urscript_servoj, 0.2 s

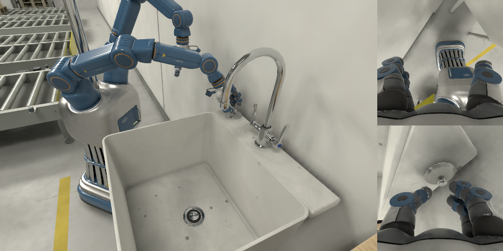R joints -14 66 5 44 -29 43 -53, 741 13 914, 53 17 -83, 11 96 27, 25, tips 0 -25 116, 15 23 117, -15 23 117. L joints -23 20 -12 100 -17 66 109, 451 143 999, 0 0 -100, 0 -100 0, 115, tips 0 72 116, 15 -71 117, -15 -71 117. Torso joints 80. Camera 838 -772 1361, -29 76 -59, 93 37 1
servoj([-0.2458, 1.1605, 0.0899, 0.7706, -0.5113, 0.7556, -0.9223]) # right
rq_move(199) # right
set_thumb([0.000, -0.025, 0.116]) # right
set_index([0.015, 0.023, 0.117]) # right
set_middle([-0.015, 0.023, 0.117]) # right
servoj([-0.3959, 0.3537, -0.2033, 1.7403, -0.3006, 1.1440, 1.9104]) # left
rq_move(0) # left
set_thumb([0.000, 0.072, 0.116]) # left
set_index([0.015, -0.071, 0.117]) # left
set_middle([-0.015, -0.071, 0.117]) # left
set_torso([0.080])

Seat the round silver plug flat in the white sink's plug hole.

servoj([-0.2481, 1.1855, 0.0928, 0.7290, -0.5097, 0.7679, -0.9301]) # right
rq_move(196) # right
set_index([0.015, 0.024, 0.117]) # right
set_middle([-0.015, 0.024, 0.117]) # right
